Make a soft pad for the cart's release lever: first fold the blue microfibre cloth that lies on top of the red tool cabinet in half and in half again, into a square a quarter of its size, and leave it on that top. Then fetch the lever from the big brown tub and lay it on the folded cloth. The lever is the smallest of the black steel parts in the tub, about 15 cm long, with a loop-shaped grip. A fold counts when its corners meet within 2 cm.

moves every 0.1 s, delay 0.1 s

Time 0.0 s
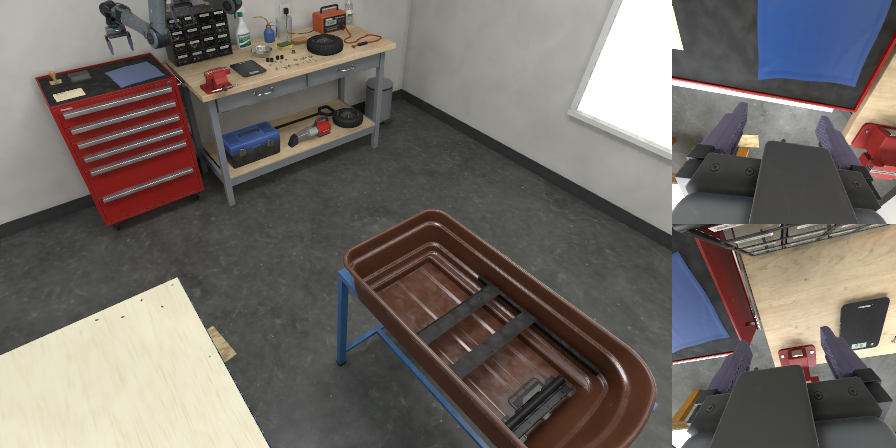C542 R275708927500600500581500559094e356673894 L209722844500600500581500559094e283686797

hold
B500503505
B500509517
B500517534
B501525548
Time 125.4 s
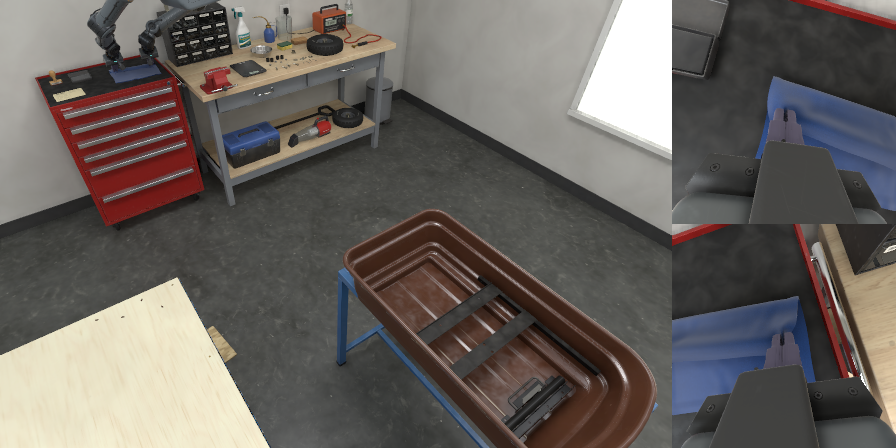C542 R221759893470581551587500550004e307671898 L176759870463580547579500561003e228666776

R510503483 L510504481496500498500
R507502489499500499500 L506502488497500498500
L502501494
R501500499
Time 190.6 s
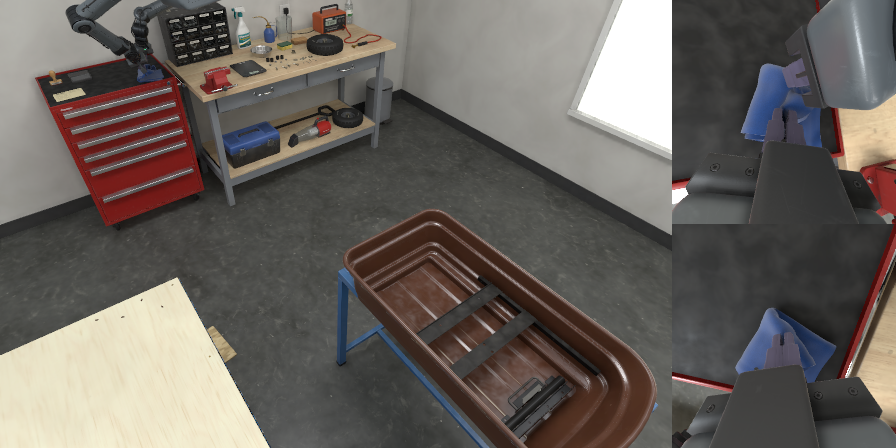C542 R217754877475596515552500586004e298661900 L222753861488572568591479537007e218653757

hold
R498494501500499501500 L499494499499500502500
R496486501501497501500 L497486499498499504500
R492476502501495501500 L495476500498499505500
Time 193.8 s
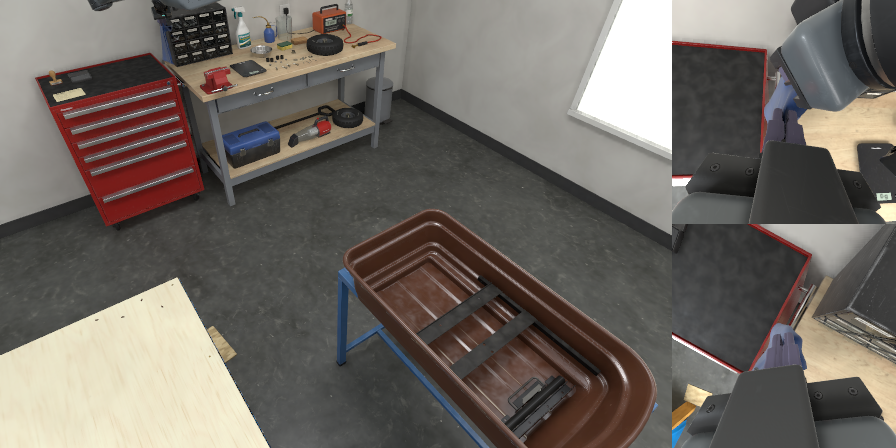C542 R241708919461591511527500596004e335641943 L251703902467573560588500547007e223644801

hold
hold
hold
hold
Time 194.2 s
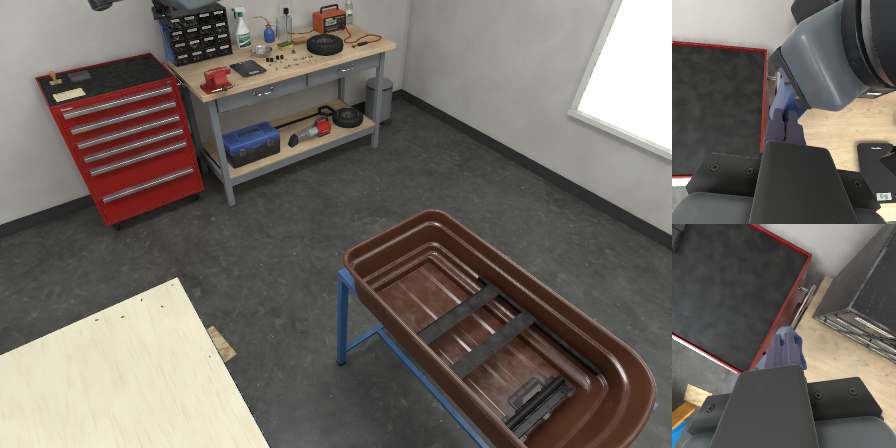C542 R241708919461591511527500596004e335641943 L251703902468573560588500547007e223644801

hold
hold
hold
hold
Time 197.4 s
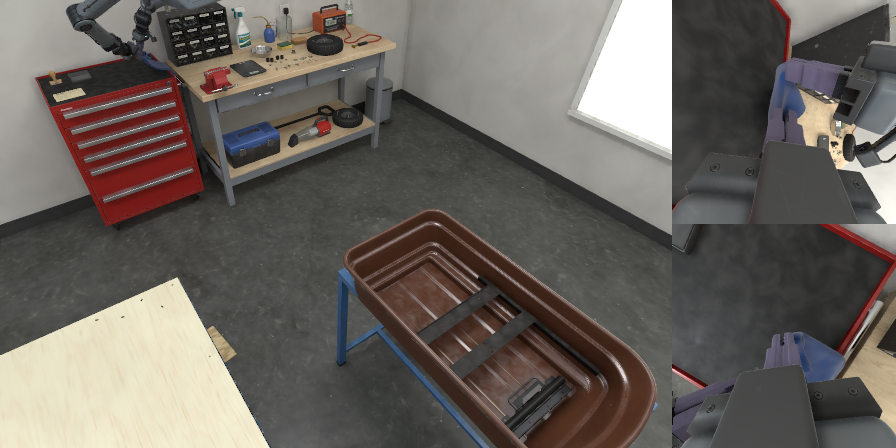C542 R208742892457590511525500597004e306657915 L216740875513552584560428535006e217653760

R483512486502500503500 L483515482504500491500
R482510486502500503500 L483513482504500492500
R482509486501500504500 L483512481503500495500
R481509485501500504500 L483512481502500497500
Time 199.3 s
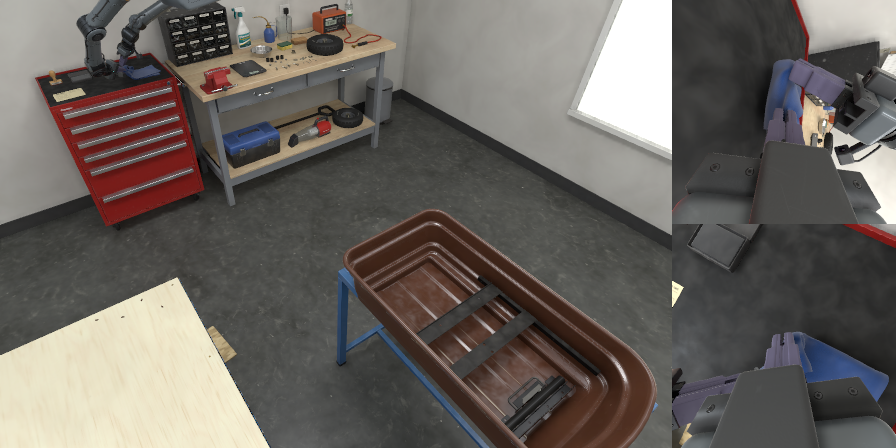C542 R187752873446583513523500597003e291660884 L196752856519540590546416528005e225664760

R501495503 L501496499505500490500
R501492504501500499500 L502493499508500487500
R502492504 L502492499509501486500
R501492503500500499500 L502493498508501486500
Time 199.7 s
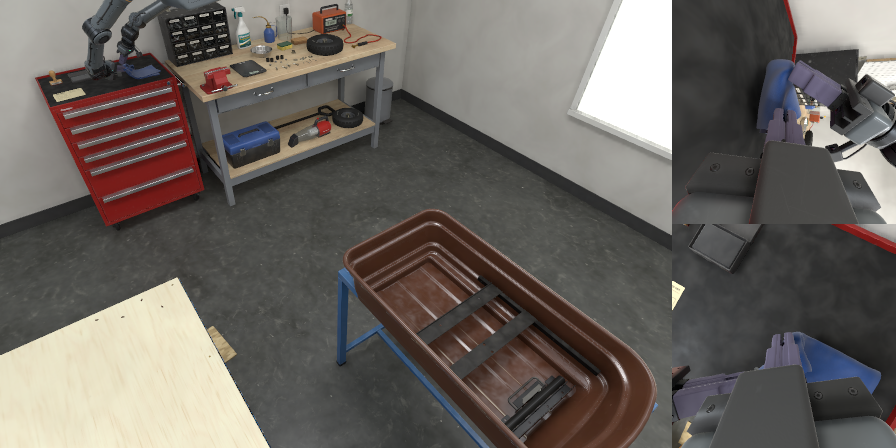C542 R188750873446583513523500597003e291659887 L196750856524528593532407520005e228668763

R501494503e499495506 L502495498506500489500
Re498496504 L502497498505500493500
R500499502 L501498497503501496500e508506511
hold
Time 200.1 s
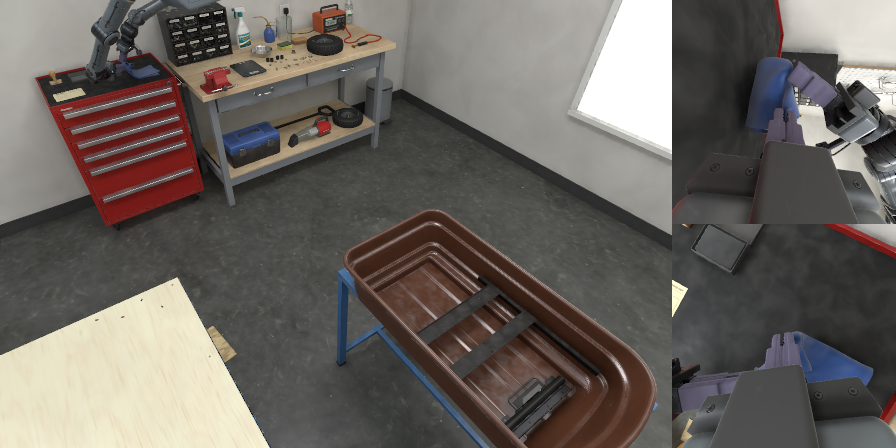C542 R188748874447584513523500597003e291658890 L196748856527516595519402511005e233672771

hold
hold
R499501502500501500500 L500501497499500503500
R499503502500502499500 L500502497497500505500
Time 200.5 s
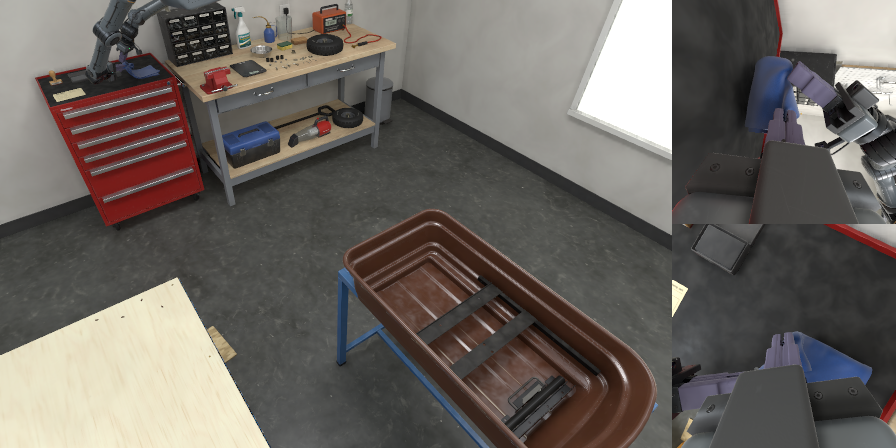C542 R188747874447584513523500597003e291658890 L196748856528516595519402511005e234673772

R499505500500503498500 L499504495495500509500
R499507501500504497500 L498505495494501512500
R499508500500504497500 L498505495493501514500
R500508501500504497500 L498506496492500515500
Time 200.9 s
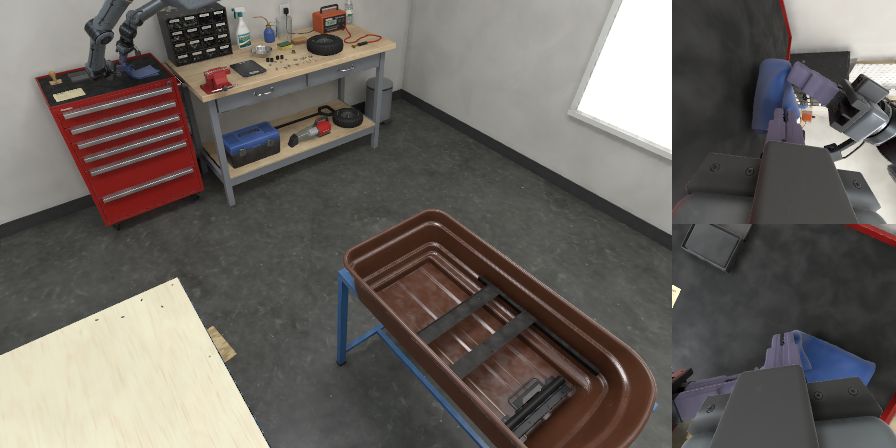C542 R188750873451586514528500596004e289657885 L196749856524527593532407519005e230669765

R502509501499506497500 L499506496491501515500
R505510502499507497500 L500505496491502515500
R508511503500508498500 L500505497492502515500
R510511504500510498500e503506492 L501506498492502515500
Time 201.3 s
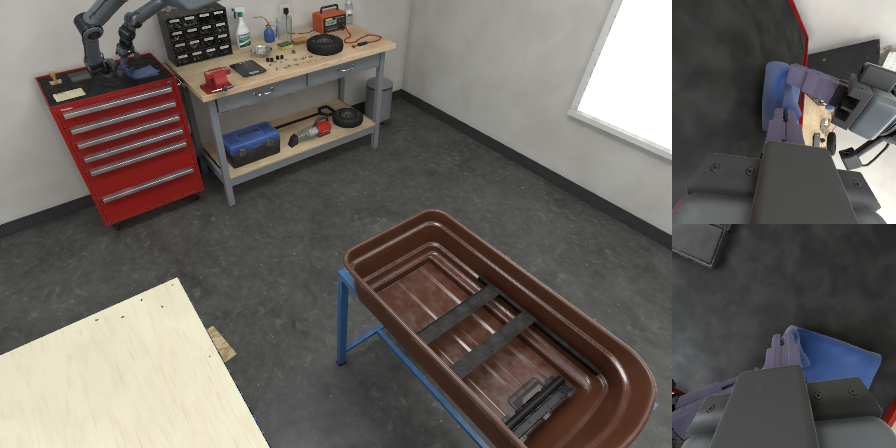C542 R189754873456588517536500593004e287656876 L195751855517544588552420530004e223661758

R511511505499510498500e504507493 L502506499492503514500
R510510504499510498500e504506494 L501504498492503513500
R508508503500508499500e502505495 L500503498494502511500
R506506503501505499500e502503496 L500503497496501508500
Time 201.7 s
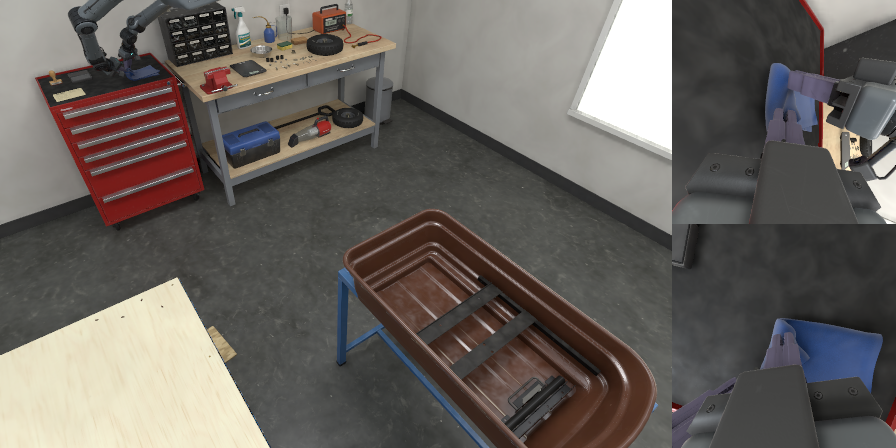C542 R193758875462590521549501587004e288659873 L196753856510556582567435536004e219655758

Re501502498
R501501503
hold
hold
R503503504
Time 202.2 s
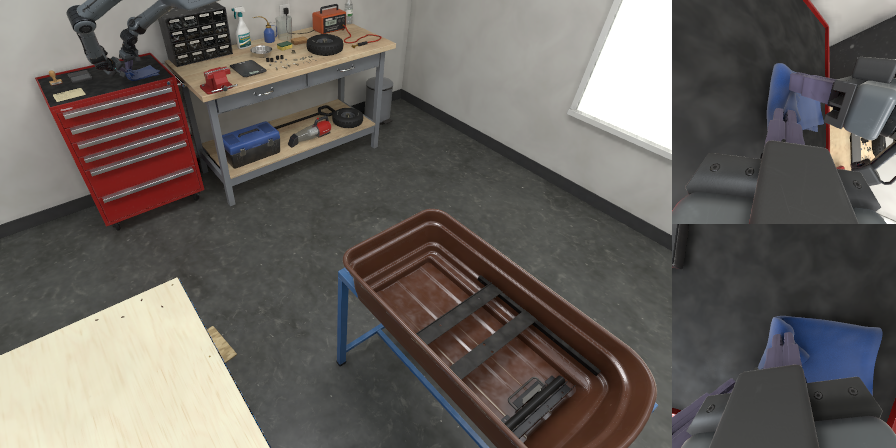C542 R194759875463590522551500586004e289660872 L196754855508558581570439537004e218654757

R504506505501501500500e503505502
R505507505e504506500
R505507505e504505501
R504505506501501500500e502503501
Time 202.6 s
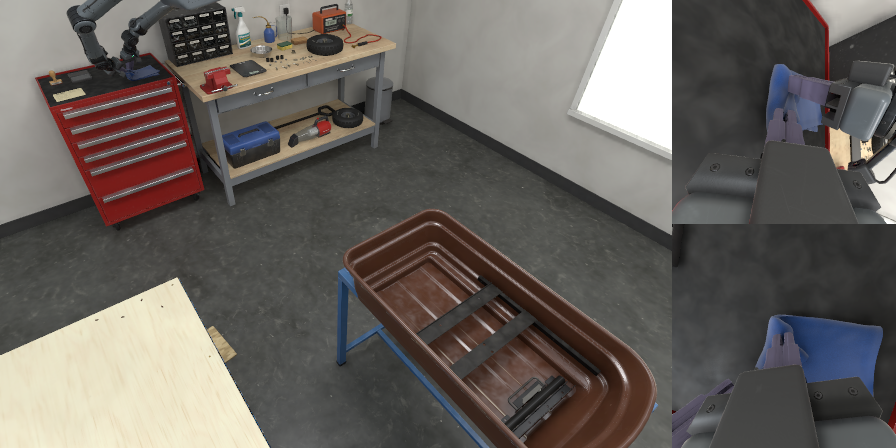C542 R195761875463590522552500586004e290661873 L196754856508558581570439537004e218654757

Re501502500
hold
hold
R503502506501501499511
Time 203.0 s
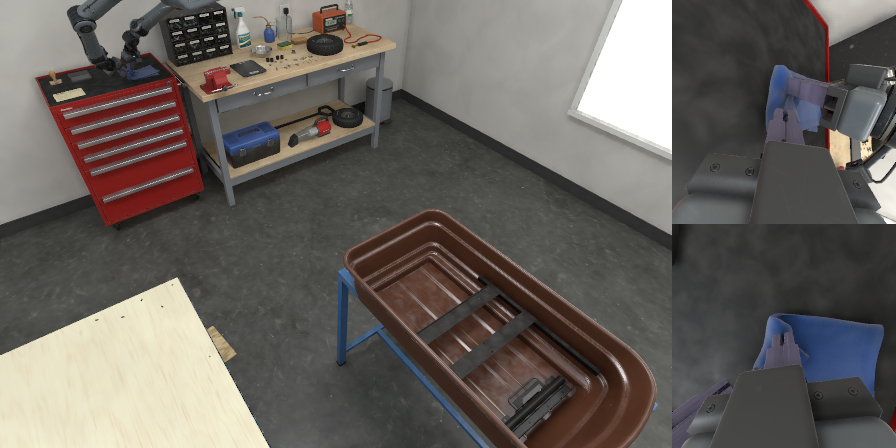C542 R196761875463590522552501586004e291662873 L196754856508558581570439537004e218654758

R504502506501501499521
R504502507
R505502507
R505502508
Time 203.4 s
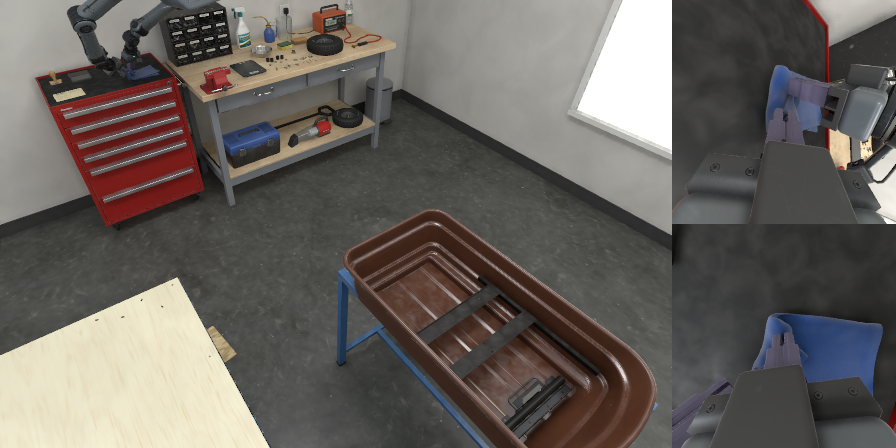C542 R196761875463590521552501585004e291663875 L197754856508558581570439537004e218654758

hold
R504501507
R503499507
hold
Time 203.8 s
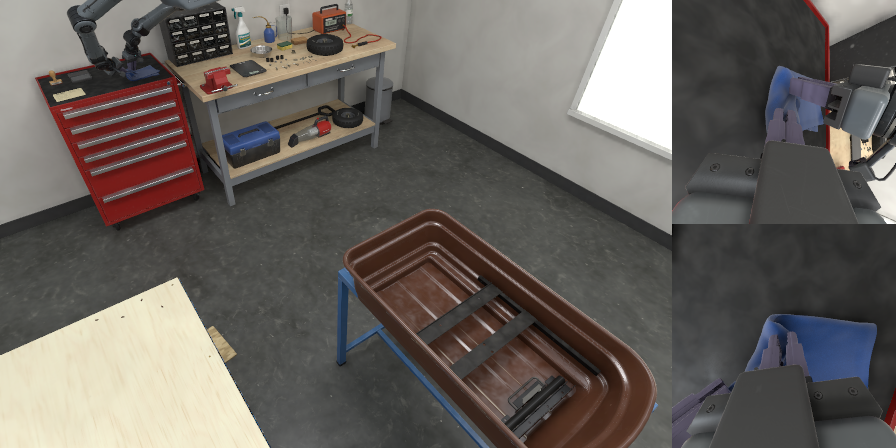C542 R197761877463590522552501585012e293664878 L197754856508558581570439537004e218654757

hold
hold
hold
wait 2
R500496499
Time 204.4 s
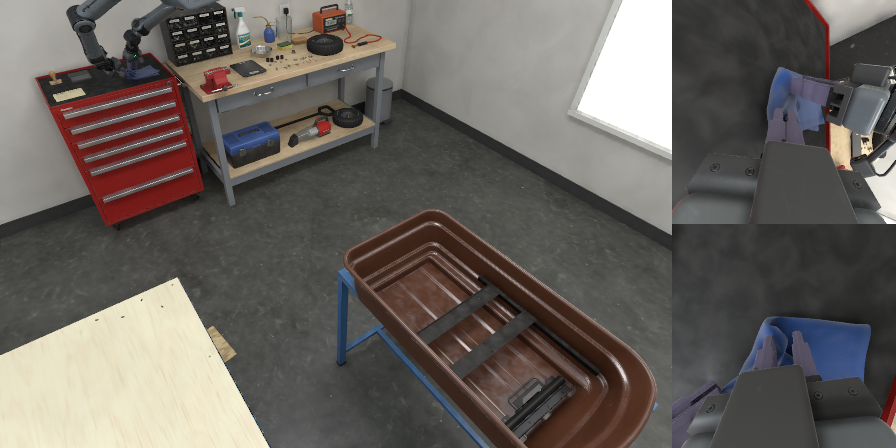C542 R198761878463590523553500585025e293664878 L196754855508558581570439537004e218654757

R500491499
R502485499
R505482498500500500503
R514485499498502498500
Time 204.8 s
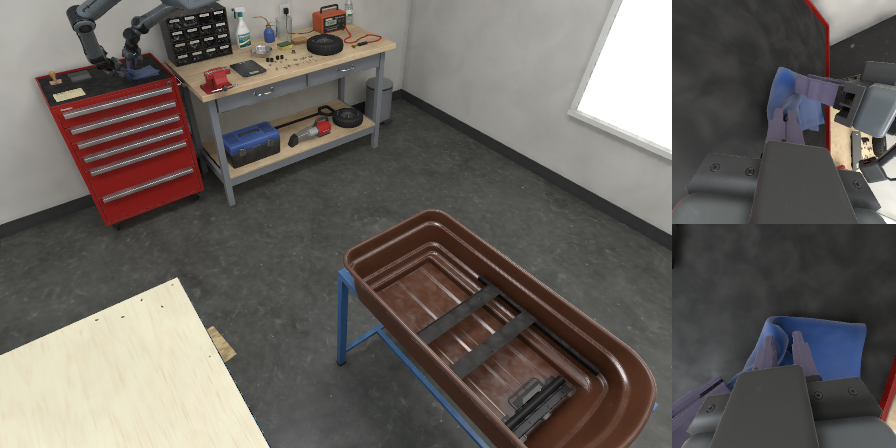C542 R198757877463590523553500585025e295665883 L196754855508558581570439537004e218654757

R522491499497505496500
R528497498497507495500
R531500496496507495500
R532502496496508496500
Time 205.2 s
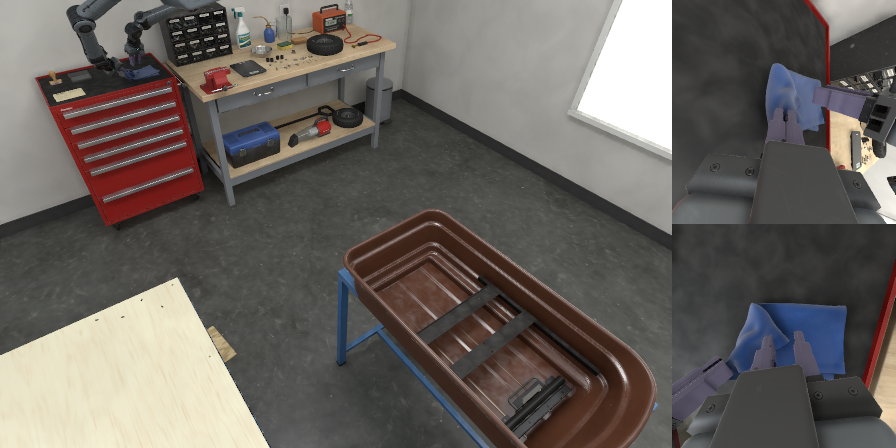C542 R207752876469593522558500582028e303671890 L196754855508558581570439537004e218654757

R529504496497508496500e518513503
R522504496498506497500
R514502498499504498500
R507502498
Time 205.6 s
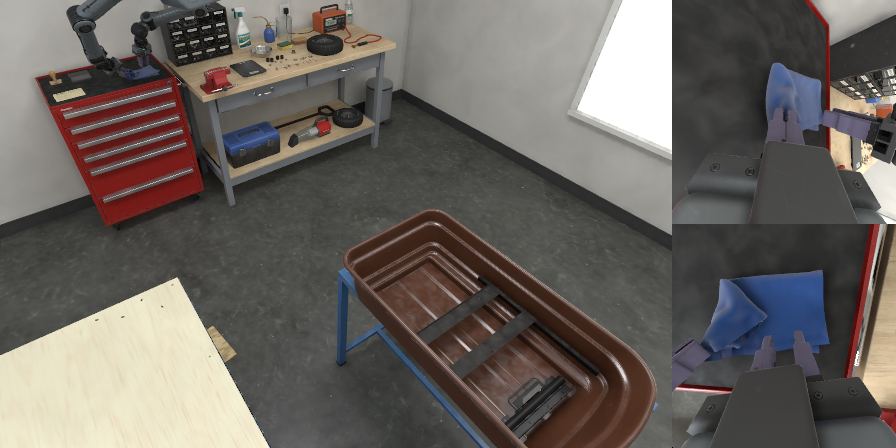C542 R219753875476595521566500575028e311677892 L196754855508558581570439537004e218654757

hold
hold
R500500500
hold
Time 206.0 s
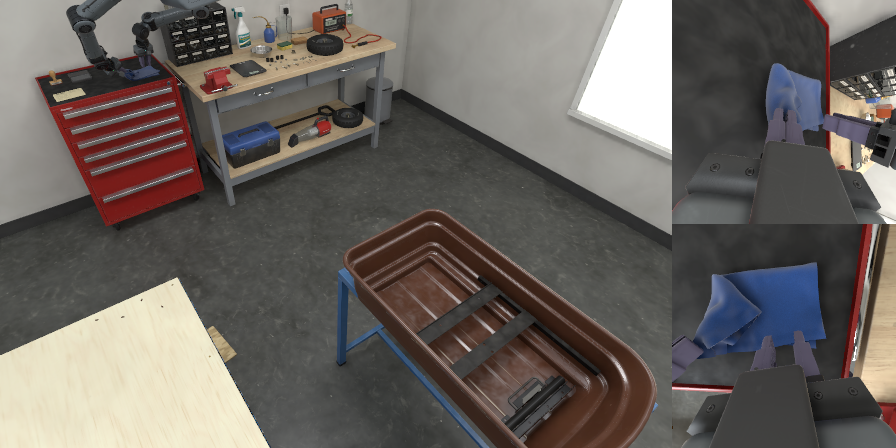C542 R221754875478595521567500574028e312678891 L196754855508558581570439537004e218654757

R498503498499501500500
R495507495499503500500
R491511493500504500500
R489514492500505500497
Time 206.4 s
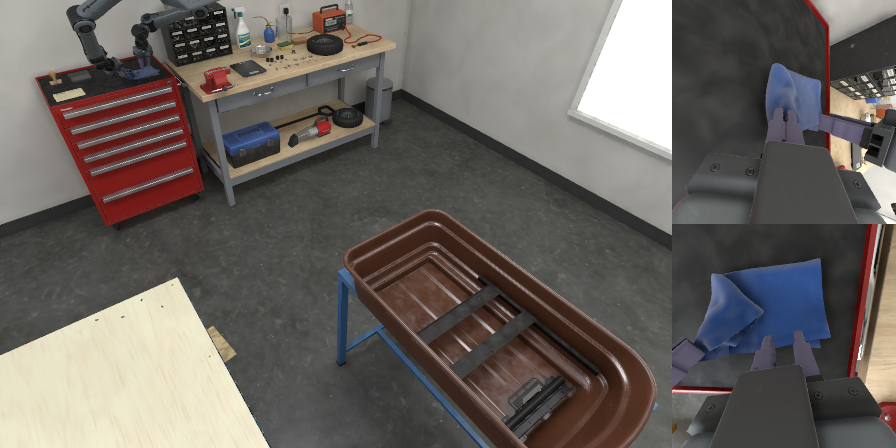C542 R220756873479596520570500572028e311677890 L196754855508558581570439537004e218654757

R490514492500505500500
R493514493500504500500
R495512496500503500500
R497510498
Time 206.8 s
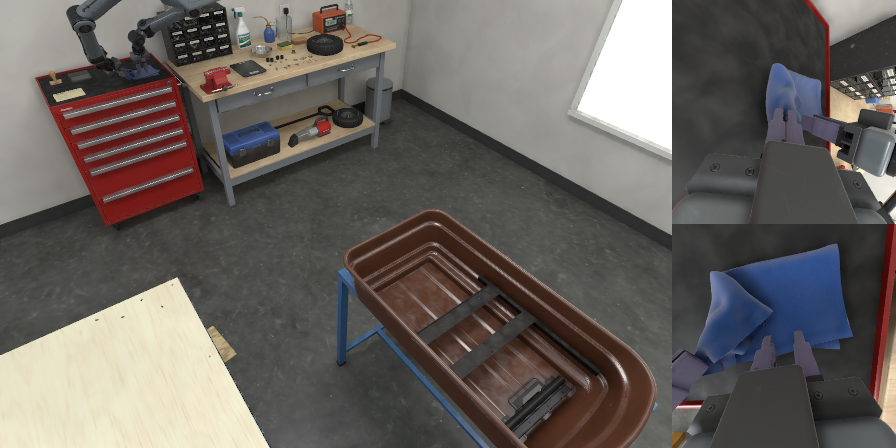C542 R216762870480596522574500567026e304675883 L196754855508558581570439537004e218654757

R498509499
R499507500
R500503500
hold
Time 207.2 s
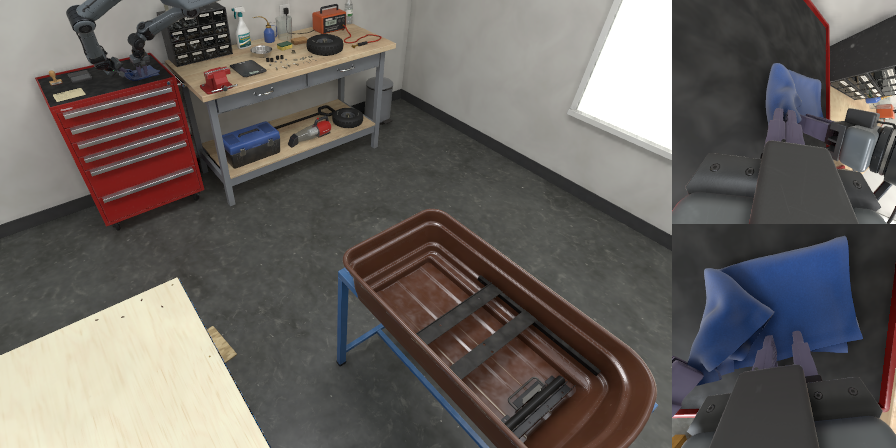C542 R215766870481596522575500566025e302673880 L196754855508558581570439537004e218654757

hold
hold
R500501500
R500502500
R500502500
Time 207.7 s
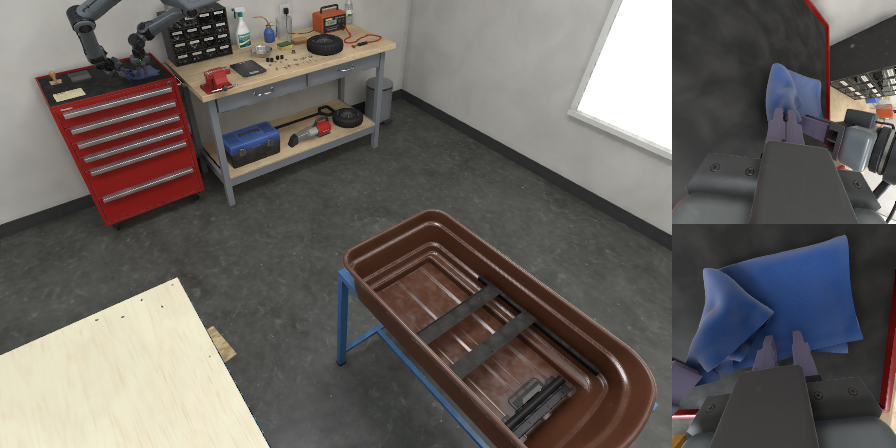C542 R215766870480596522575500566025e302673880 L196754855508558581570439537004e218654757

R500503500
hold
hold
R500501500500500500494
R501502500
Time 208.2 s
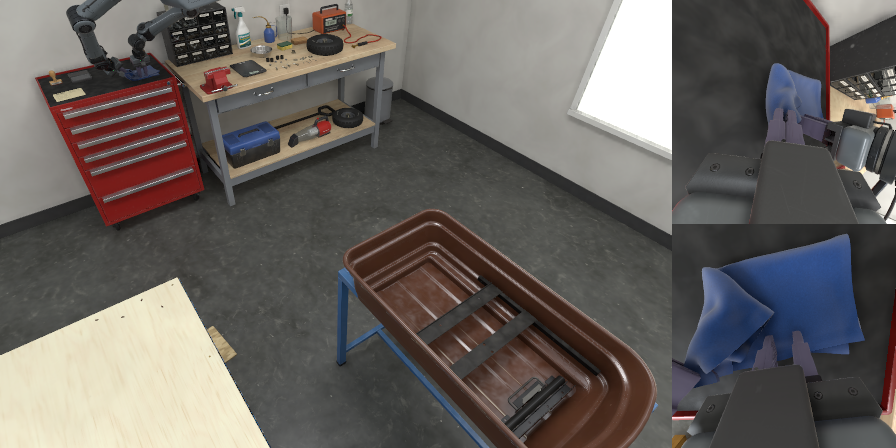C542 R215767870480596522575500566025e302673880 L196754855508558581570439537004e218654757

hold
hold
R501502500
R501503500500500500497
hold
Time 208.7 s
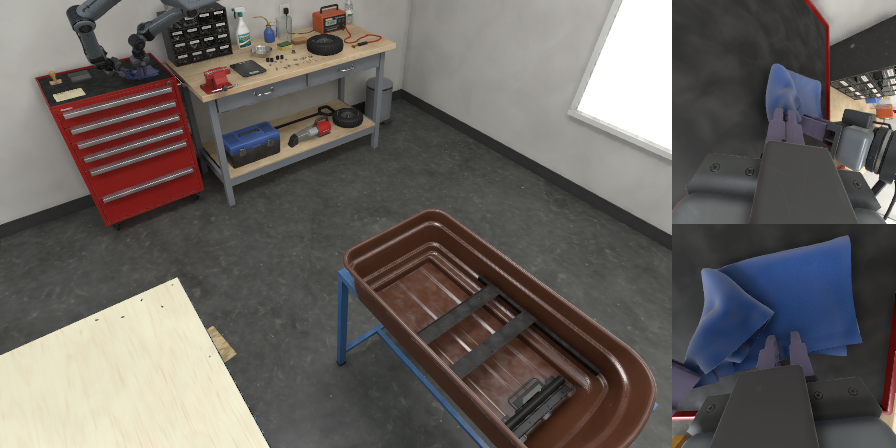C542 R215767870480596522575500566016e302673880 L196754855508558581570439537004e218654757

R501502500
R501502500500500500494
R502502501
R503503502500500499495
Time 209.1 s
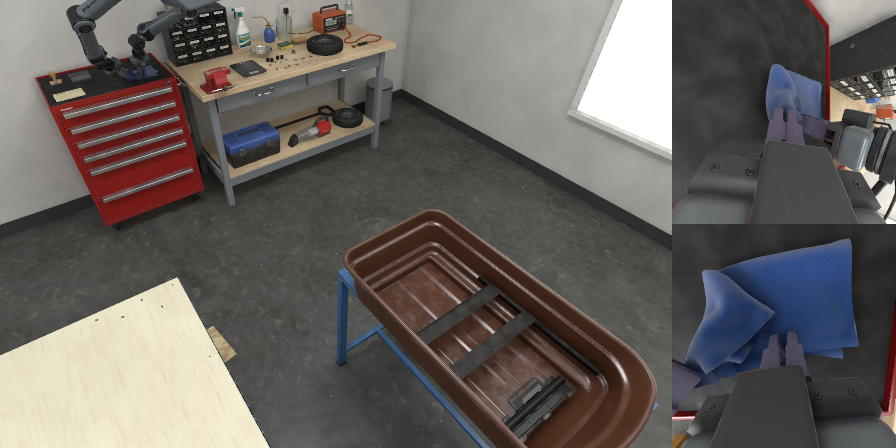C542 R215767870480595522575501566011e302673880 L196754855508558581570439537004e218654757

R504503503500500499495
R505503503
R505503503
R504503503
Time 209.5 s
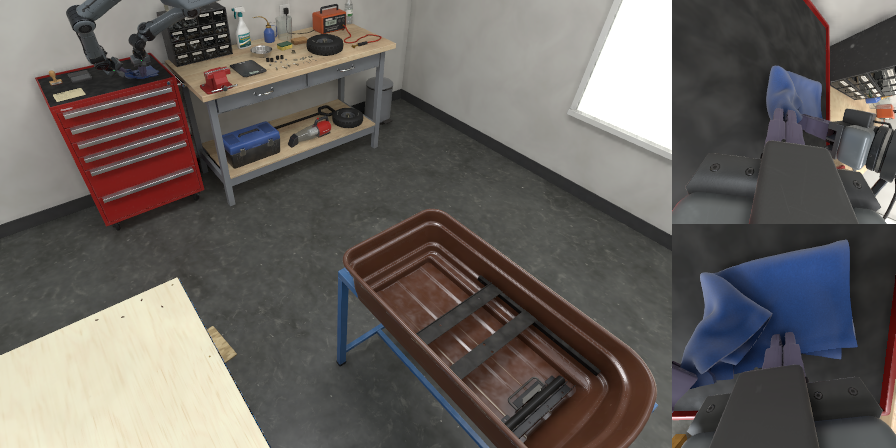C542 R216767870480596522575500566006e303674880 L196754855508558581570439537004e218654757

R504503502500500500490
hold
R503504502
hold
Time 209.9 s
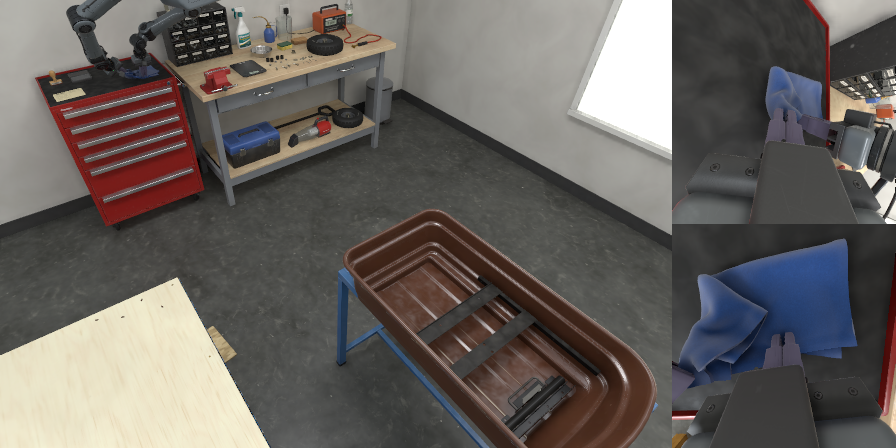C542 R216767871480596521575501566005e304674881 L196754855508558581570439537004e218654757

hold
R502499501
R502498501501500499500
R502498501
R501496501501499499500
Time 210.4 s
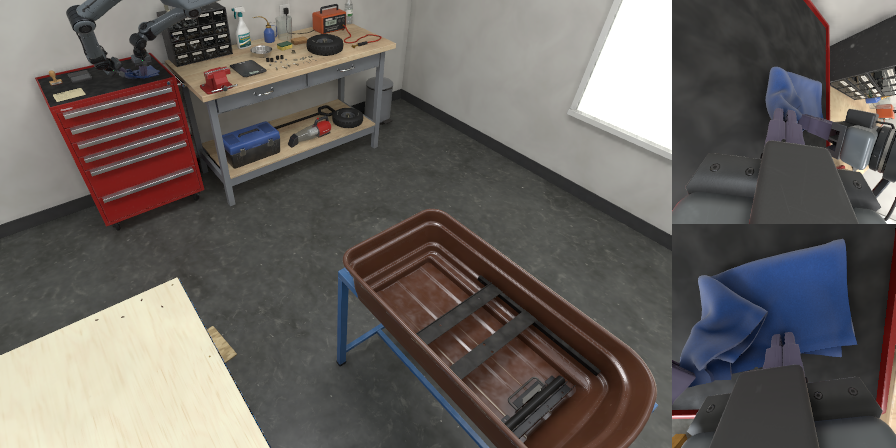C542 R217766871480596522575500566005e304675882 L196754855508558581570439537004e218654757

R501497501
R499499500500500500500
hold
R500500500
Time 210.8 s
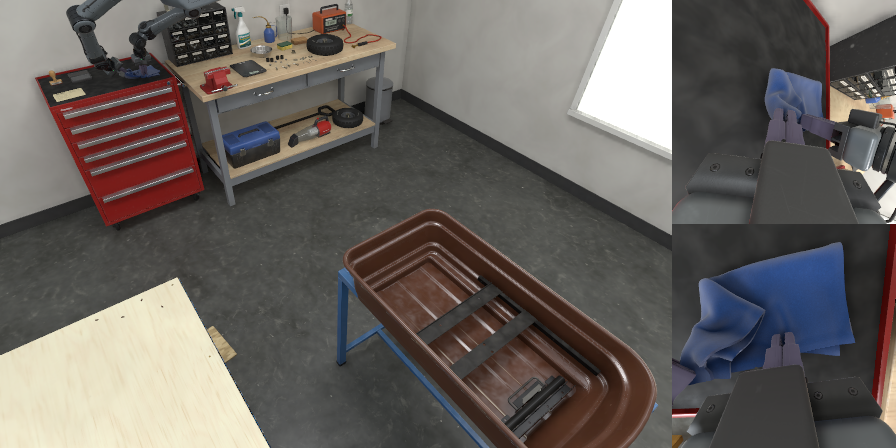C542 R217765871481596523574499567005e304675882 L196754855508558581570439537004e218654757

hold
R500498500
R499495499
R498493498
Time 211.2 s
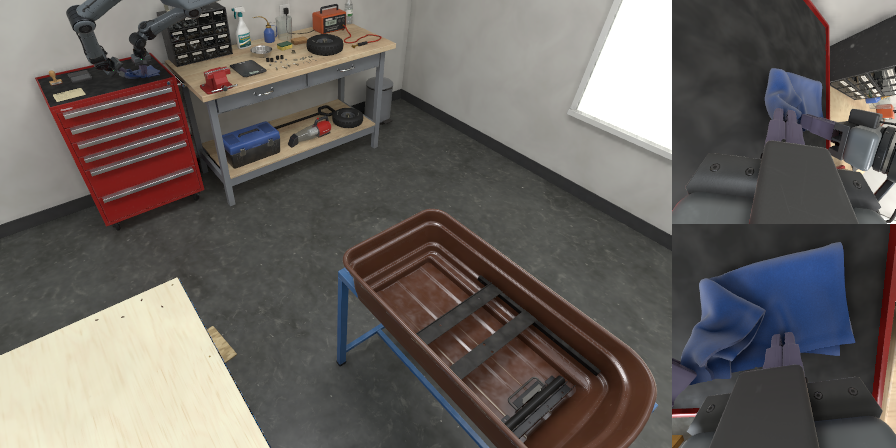C542 R217765871481596522574499567005e304675882 L196754855508558581570439537004e218654757

R498493498499501500500
R498495497
R497496496500502500500
R497498495500503500500
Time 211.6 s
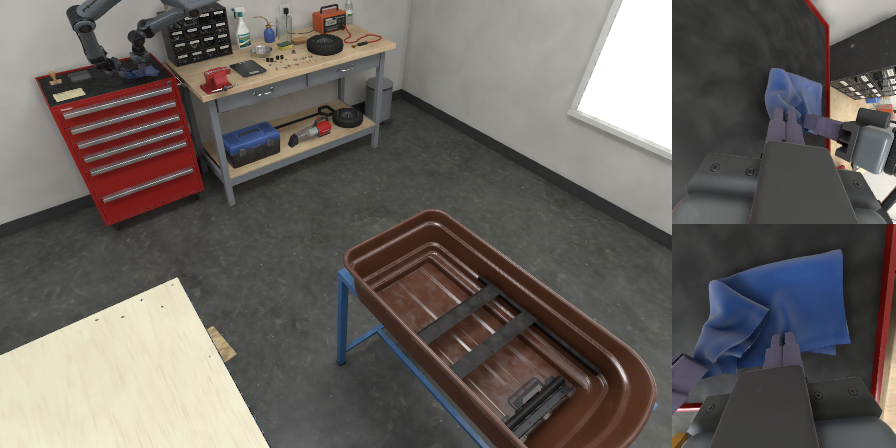C542 R216762870481596522575500566005e304675882 L196754855508558581570439537004e218654757

R497499496500504500500
hold
hold
R500500500
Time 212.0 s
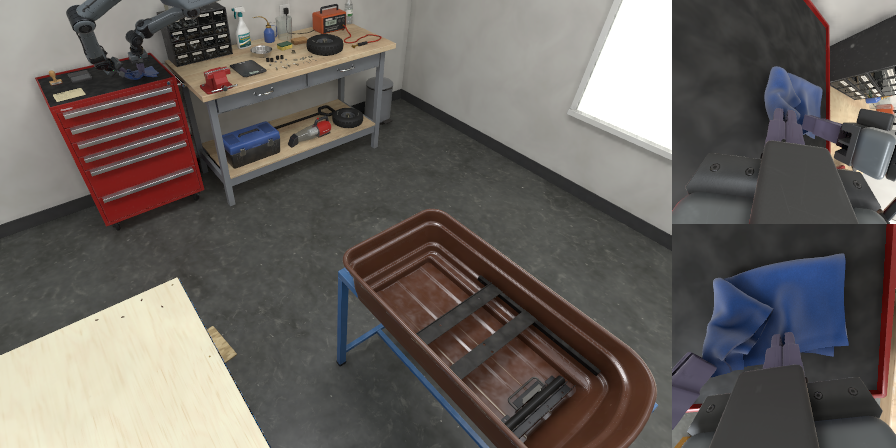C542 R215761868482596523578500563005e303674880 L196754855508558581570439537004e218654757

hold
R500501500
R501503501500499501500
R501505503500497501500
R502508504500497500500
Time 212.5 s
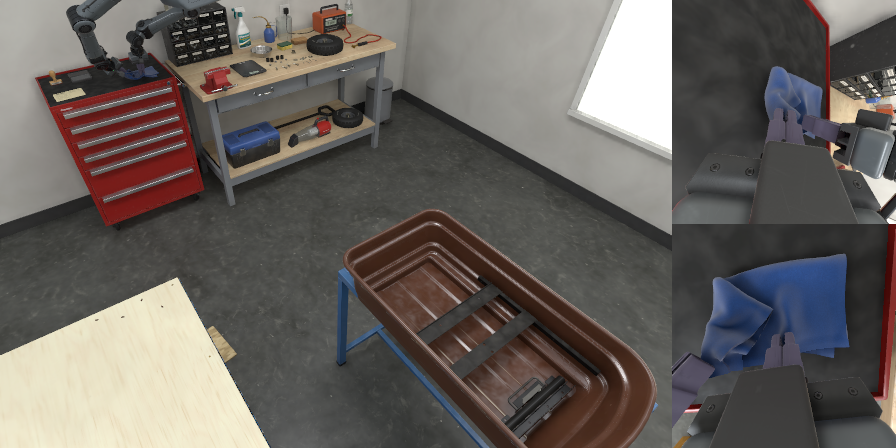C542 R215762869481596523577500564005e303674881 L196754855508558581570439537004e218654757

R501508503500497500500
R502507502
R502506502
hold
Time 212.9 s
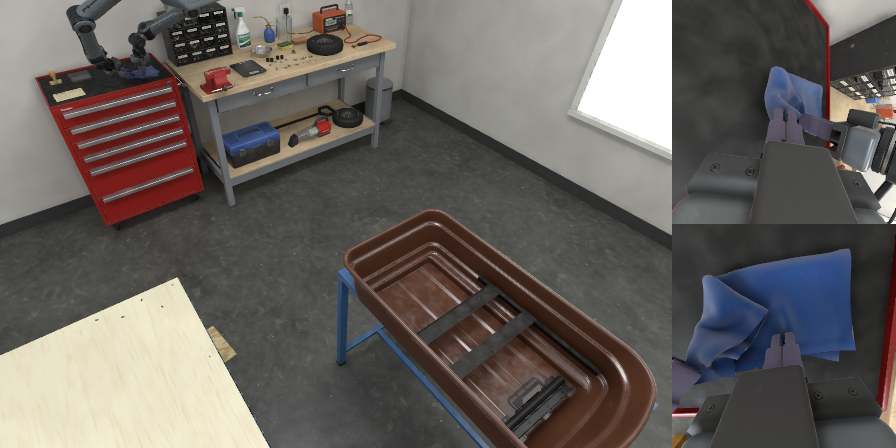C542 R216766870480596522575500566005e303674881 L196754855508558581570439537004e218654757

R500501500
hold
hold
R500500500500500500510
R500500500500500500508
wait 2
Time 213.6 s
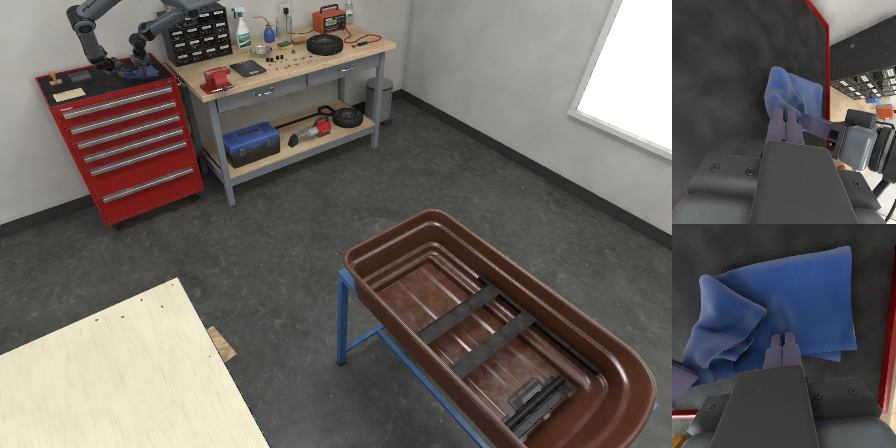C542 R216766870480596522575500566005e303674881 L196754855508558581570439537004e218654757

hold
R500501500500500500497
R500500500500500500493
R500500500
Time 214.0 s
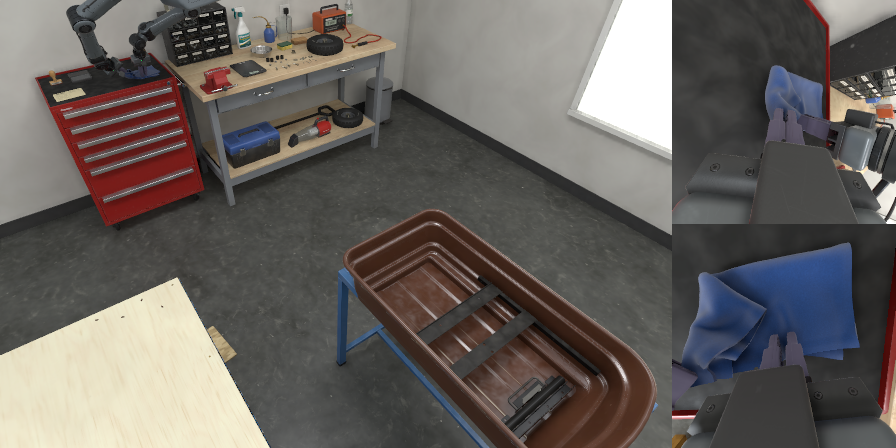C542 R216766870480596522575500566006e303674881 L196754855508558581570439537004e218654757

R500501500500500500507
hold
hold
hold
hold
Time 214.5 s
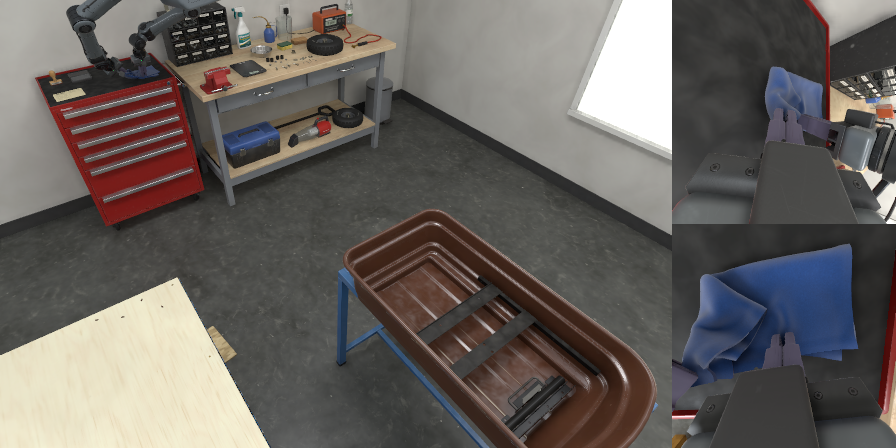C542 R216766870480596522575500566011e303674881 L196754855508558581570439537004e218654757

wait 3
R500499500
R500498500500500500496
hold
R500499500500500500496
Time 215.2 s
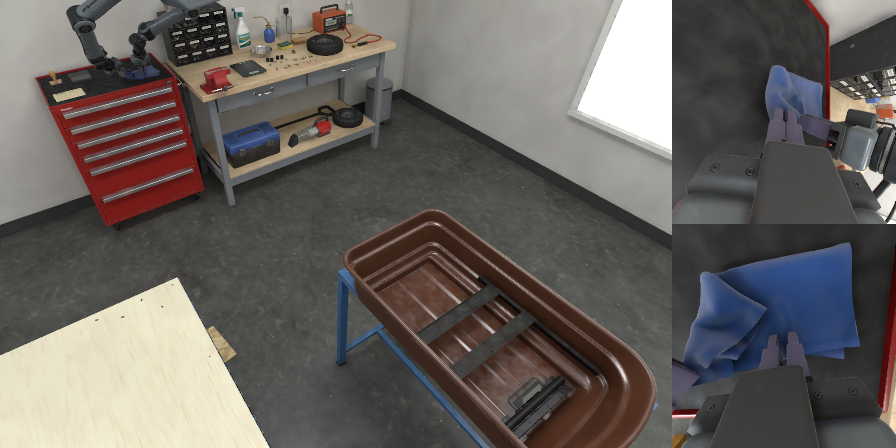C542 R216766870480596522575500566013e303674881 L196754855508558581570439537004e218654757

hold
R500500500500500500504
hold
hold
hold
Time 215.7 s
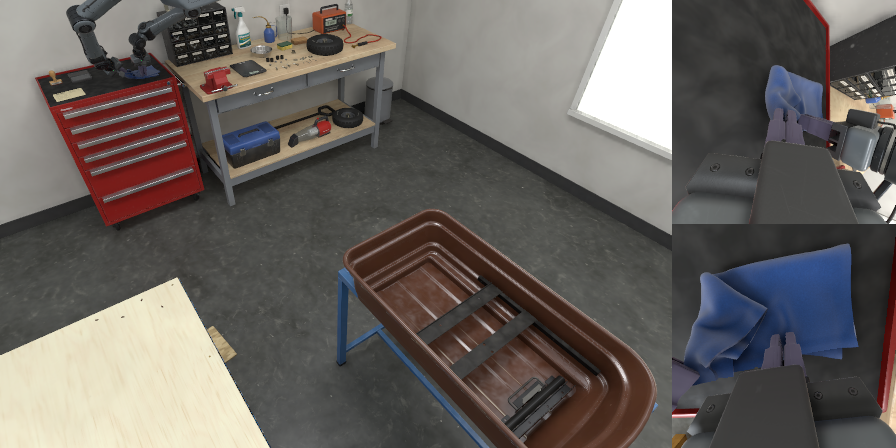C542 R216766870480596522575500566007e304674881 L196754855508558581570439537004e218654757

R500500500500500500490
hold
hold
hold
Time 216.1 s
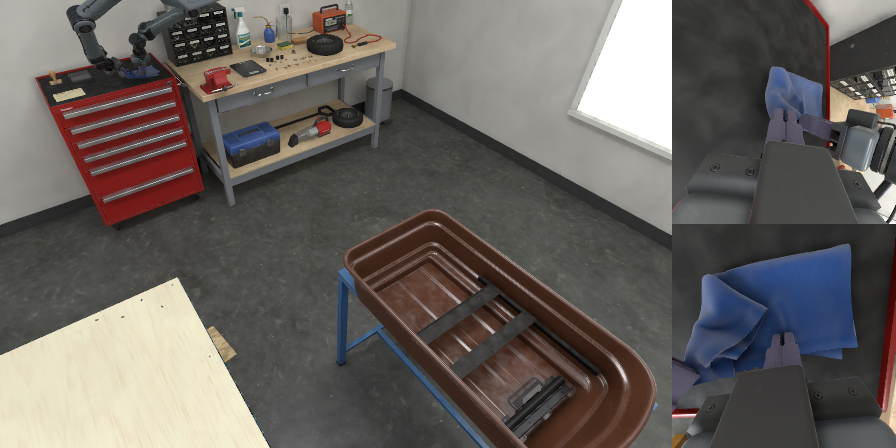C542 R216766870480596522575500566004e304674881 L196754855508558581570439537004e218654757

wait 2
R500498500
R500496500
R500495500
R500495500
hold
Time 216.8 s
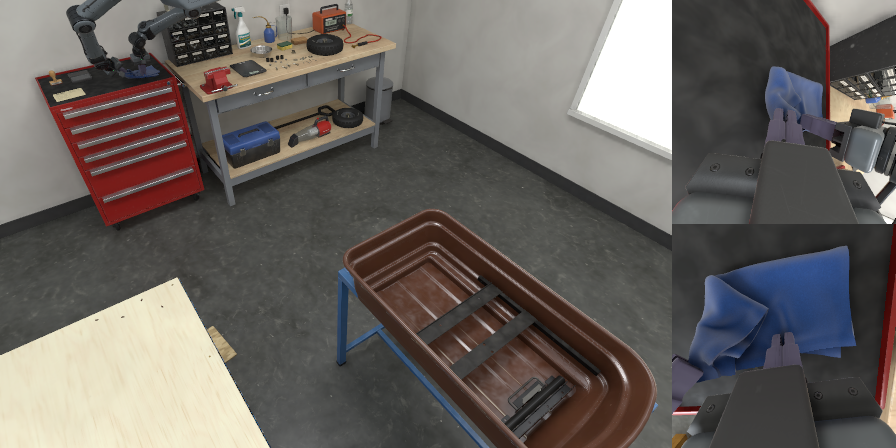C542 R216764870480596522575500566004e304675882 L196754855508558581570439537004e218654757

hold
hold
hold
L498501499498500504500
L497502498496500507500
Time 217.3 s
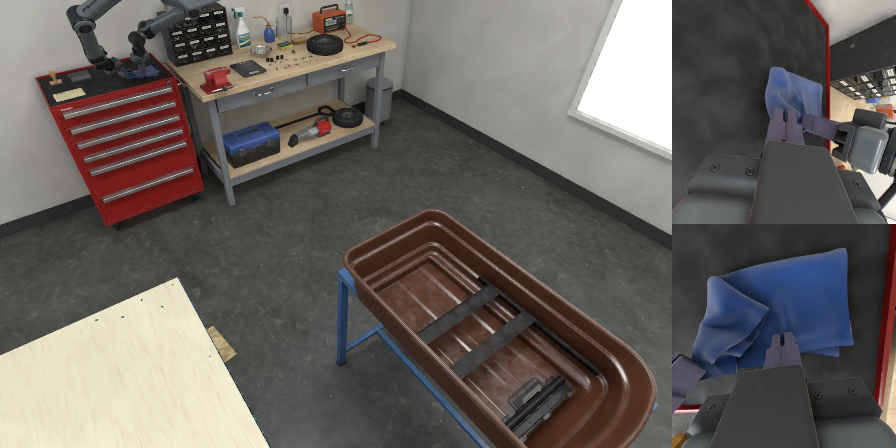C542 R216763870480596522575500566004e304675882 L196754855508558581570439537004e218654757

L497502497495500508500
L497502497496501507500
L497501498498500504500
L499500499499500502500
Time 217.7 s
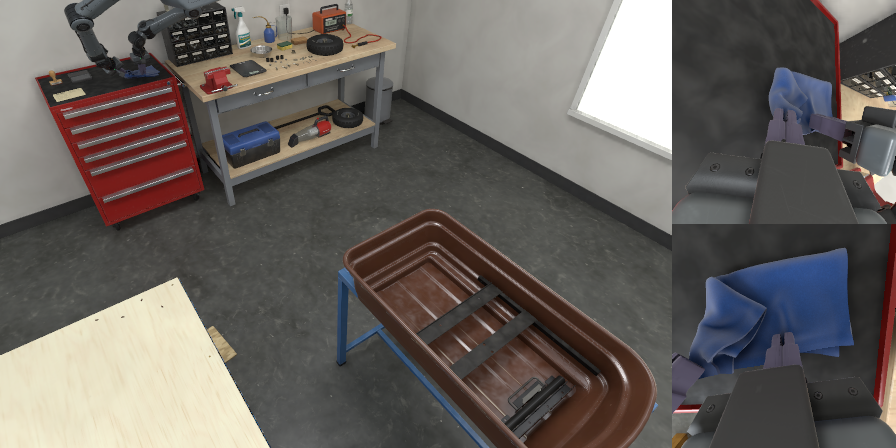C542 R216763870480596522575500566004e304675882 L195755854502563577576448540004e217651757

R500500500
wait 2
L500500500
R501501500
R501503500501499500500 L501501501499500501500
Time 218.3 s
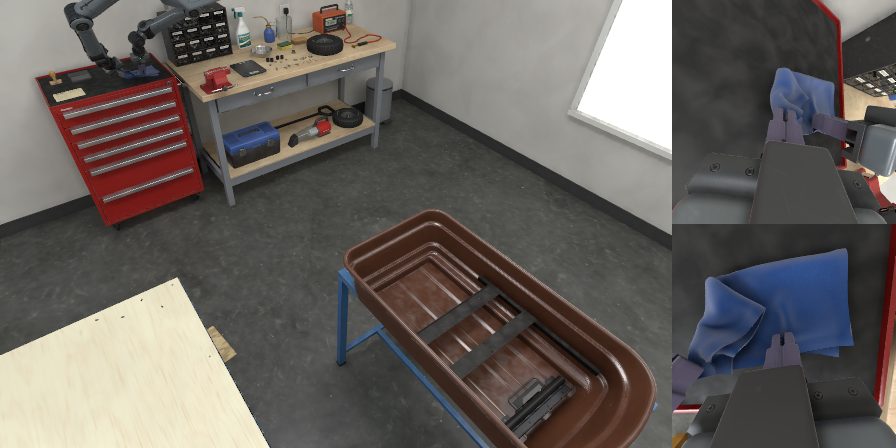C542 R216763870480596522575500566004e304675882 L195755854501564577577451540004e217651756

R501505501 L502502502499500502500
R501505501 L502502502498499503500
R501505501 L502502501498499504500
R501505501 L502501501499500503500
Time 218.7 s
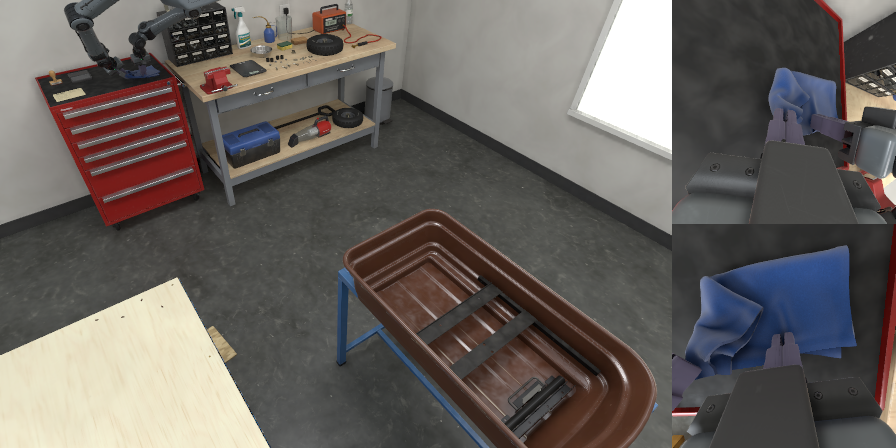C542 R216765870480595523574500567004e304675882 L195755854500565576578453541004e217651757

R501504501500500499500 L502501501499500502500
R501502500 L501501500
hold
hold
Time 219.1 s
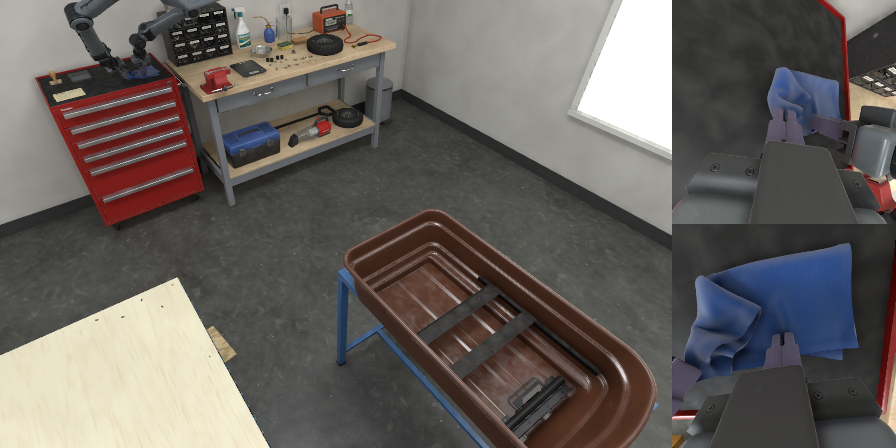C542 R216766870481595522574499567004e304674881 L196756855497567575579456542004e217651757

L500500500
R501501500500500500510
R500501499500500500509
R499501499500500500516
R498501498
R497501497
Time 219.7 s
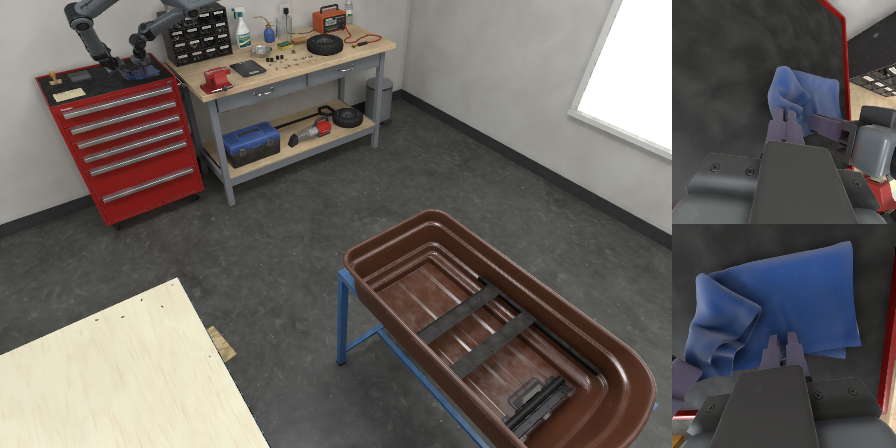C542 R216766870480595522574500567012e303674881 L196756855497567575579456542004e217651757

hold
R499500499
hold
R499498499
R499492499
